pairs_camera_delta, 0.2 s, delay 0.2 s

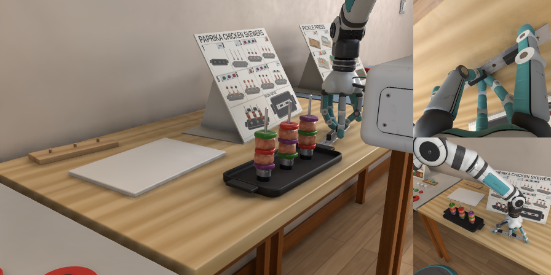R 360 -35 1204, 0 96 29, -86 -15 49, 8, tips 0 -12 146, 95 -31 143, 6 10 146, -7 10 146, -97 -32 142. Base. Camera 334, 0 -96 -29

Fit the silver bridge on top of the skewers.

position x=+0 y=-32 z=-10 grip=-8 thumb thumb_x=+0 thumb_y=+22 thumb_z=-15 index index_x=-2 index_y=+1 index_z=+0 middle middle_x=-10 middle_y=-20 middle_z=-14 ring ring_x=+10 ring_y=-17 ring_z=-13 little little_x=+1 little_y=+1 little_z=+1 | base forward=+0 left=+0 turn_left=+0.0
